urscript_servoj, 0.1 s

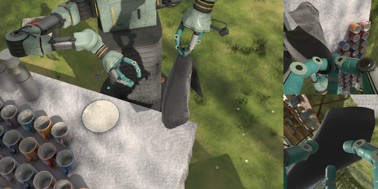R joints 107 45 -97 139 -151 58 121, 479 -31 327, 63 62 -47, -78 50 -38, 45, tips 0 -30 147, 27 15 147, -27 16 147. L joints 143 19 -125 51 -67 107 -17, 572 148 561, 27 -34 -90, 94 -11 33, 0, tips 0 6 144, -1 -8 143, -8 1 144. Torso joints 277. Camera 1193 -54 1278, -56 4 -83, 15 99 -5
servoj([1.8724, 0.7923, -1.6917, 2.4190, -2.6415, 1.0190, 2.1177]) # right
rq_move(174) # right
set_thumb([0.000, -0.030, 0.147]) # right
set_index([0.027, 0.015, 0.147]) # right
set_middle([-0.027, 0.016, 0.147]) # right
servoj([2.4951, 0.3379, -2.1835, 0.8850, -1.1704, 1.8734, -0.2977]) # left
rq_move(255) # left
set_thumb([0.000, 0.006, 0.144]) # left
set_index([-0.001, -0.008, 0.143]) # left
set_middle([-0.008, 0.001, 0.144]) # left
set_torso([0.277])

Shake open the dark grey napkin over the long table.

rq_move(173) # right
servoj([2.4954, 0.3540, -2.1825, 0.9060, -1.1403, 1.8327, -0.0796]) # left
rq_move(202) # left
set_thumb([0.000, -0.015, 0.129]) # left
set_index([-0.023, 0.013, 0.118]) # left
set_middle([0.023, 0.013, 0.119]) # left
